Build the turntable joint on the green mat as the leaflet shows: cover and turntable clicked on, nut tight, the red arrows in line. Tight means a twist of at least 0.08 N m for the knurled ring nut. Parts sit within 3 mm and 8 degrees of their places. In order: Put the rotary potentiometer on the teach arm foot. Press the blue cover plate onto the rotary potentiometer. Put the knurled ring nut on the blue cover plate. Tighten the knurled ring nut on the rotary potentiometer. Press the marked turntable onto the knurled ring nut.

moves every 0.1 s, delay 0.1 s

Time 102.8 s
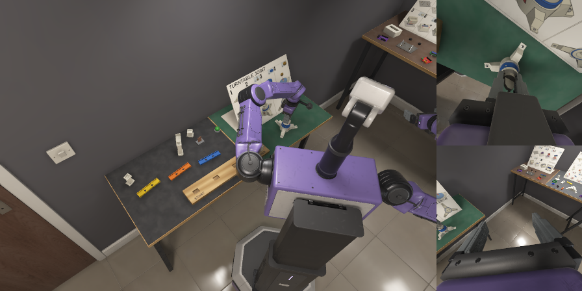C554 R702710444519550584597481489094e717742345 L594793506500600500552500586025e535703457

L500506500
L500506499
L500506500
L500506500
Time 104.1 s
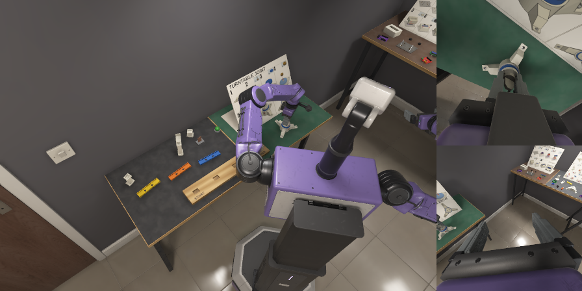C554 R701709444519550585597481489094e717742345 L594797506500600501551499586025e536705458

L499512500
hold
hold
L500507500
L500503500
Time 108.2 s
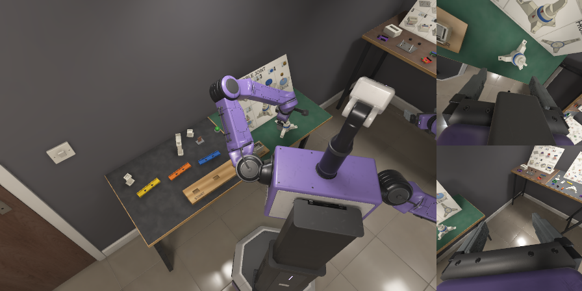C554 R702710444519550584597481489094e717742345 L585773488516594530549466580094e507681444

hold
hold
hold
hold
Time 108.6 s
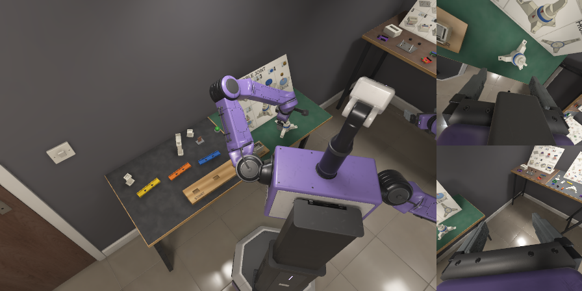C554 R702709444519550584597481489094e717742345 L585773488516594530549466580094e507681444

done
